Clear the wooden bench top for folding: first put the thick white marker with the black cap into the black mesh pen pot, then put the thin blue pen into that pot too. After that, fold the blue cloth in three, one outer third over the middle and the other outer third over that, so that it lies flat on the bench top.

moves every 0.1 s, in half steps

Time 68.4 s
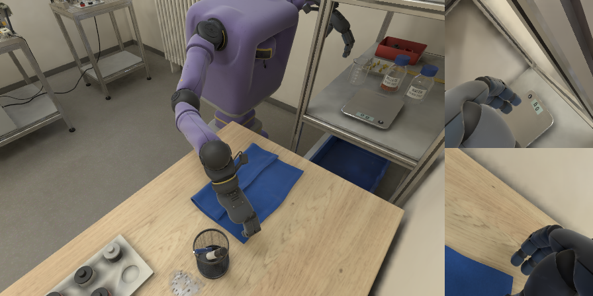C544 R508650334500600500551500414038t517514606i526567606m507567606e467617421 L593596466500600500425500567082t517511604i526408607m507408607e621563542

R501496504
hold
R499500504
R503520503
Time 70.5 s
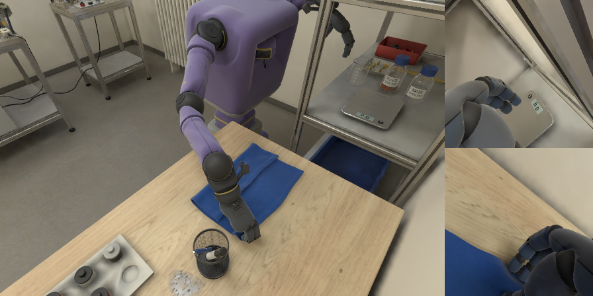C544 R510659333500600500552500414024t516517606i526556607m507556607e471620421 L593596466500600500425500567082t517511604i526408607m507408607e621563542

Rt501507499i500495500m500495500
Rt501508499i500495500m500495500
R499504504i500495500m500495500
Rt500506500i500495500m500495500
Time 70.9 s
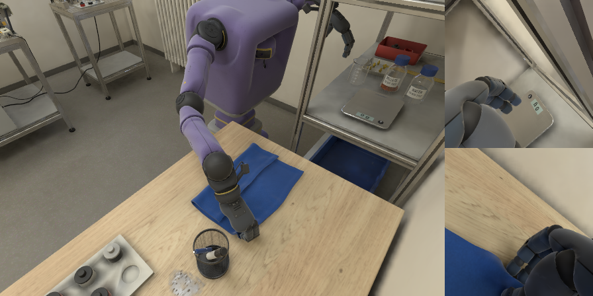C544 R510659333500600500552500414013t516522606i526550607m507550607e471620421 L593596466500600500425500567082t517511604i526408607m507408607e621563542

Rt500506500i500495500m500495500
Rt500506500i500495500m500495500
Rt500507500i500495500m500495500
Rt501503499i500495500m500495500
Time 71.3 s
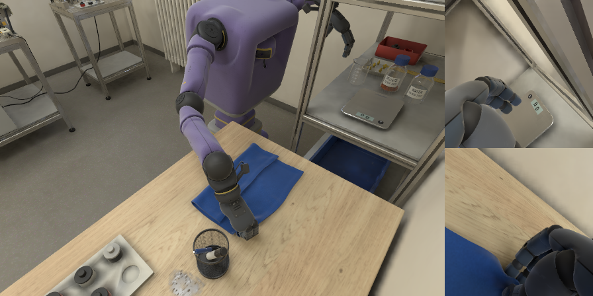C544 R510659333500600500552500414005t516525607i526545607m507545607e471620421 L593596466500600500425500567082t517511604i526408607m507408607e621563542

Ri500495500m500495500
R497504503t501511498i500496498m500498499
Rt502522494i500491494m500495497
Rt503531488i500485490m500492495
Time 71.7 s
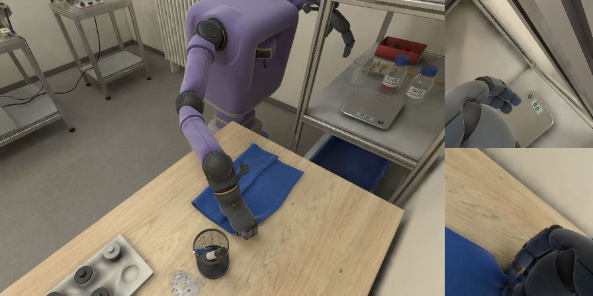C544 R510659333500600500552500414001t516527606i526543607m507544607e470620421 L593596466500600500425500567082t517511604i526408607m507408607e621563542

Rt504531487i500483489m500490495
Rm500490495
hold
Ri500482489
hold
R499494504t504530487
R494486508498498499500
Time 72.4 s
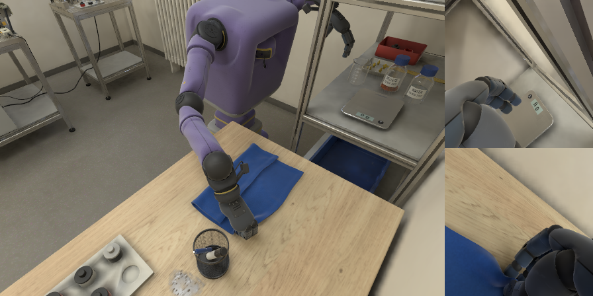C544 R509659333500600500552500415000t517529606i526543607m507543607e470620421 L593596465500600500425500567082t517511604i526408607m507408607e621563542

R485476514495496497500
R469460525492494492500
R457450534489492489500m500489495
R457458534489490489500m500489494e414482525
